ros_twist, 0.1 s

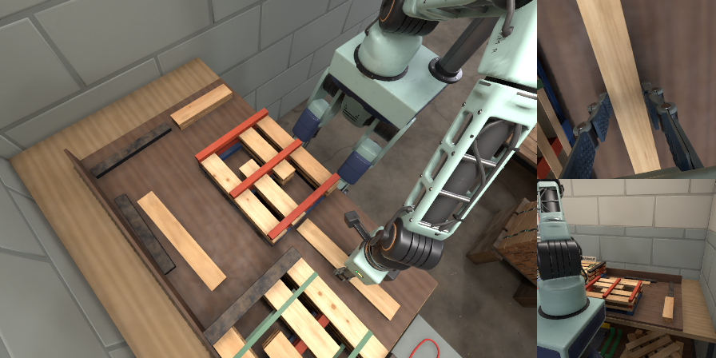R 443 306 858, -1 0 -100, -100 -4 1, 45. Base. Camera 686 197 1535, -34 -25 -91, -73 68 8

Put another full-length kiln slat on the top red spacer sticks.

twist: {linear: {x: 0.000, y: 0.000, z: 0.126}, angular: {x: -0.01, y: -0.03, z: -0.01}}
gripper: {position: 0.035}
cmd_vel: {linear: {x: 0.000, y: 0.000}, angular: {z: 0.00}}
